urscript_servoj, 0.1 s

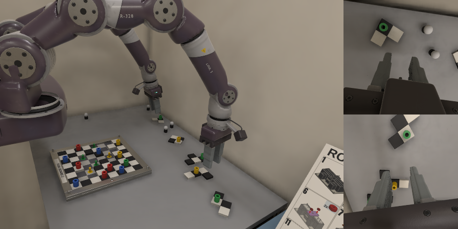R joints 18 51 22 70 1 36 -118, 513 -337 116, 0 1 -100, -99 -17 0, 34. L joints -2 64 9 71 2 22 -3, 607 169 90, 23 -2 -97, -6 -100 0, 34. Torso joints 822. Base. Camera 26 -783 533, 54 75 -39, 83 -56 7
servoj([0.3193, 0.8882, 0.3893, 1.2278, 0.0098, 0.6358, -2.0677]) # right
rq_move(164) # right
servoj([-0.0316, 1.1216, 0.1554, 1.2364, 0.0268, 0.3905, -0.0548]) # left
rq_move(163) # left
set_torso([0.822])
set_base([0.000, 0.000, 0.0000])

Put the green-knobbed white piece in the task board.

servoj([0.3190, 0.8888, 0.3888, 1.2271, 0.0091, 0.6370, -2.0670]) # right
servoj([0.0146, 1.2234, 0.1041, 1.0969, 0.0773, 0.4640, -0.1953]) # left
set_base([0.000, 0.000, 0.0001])
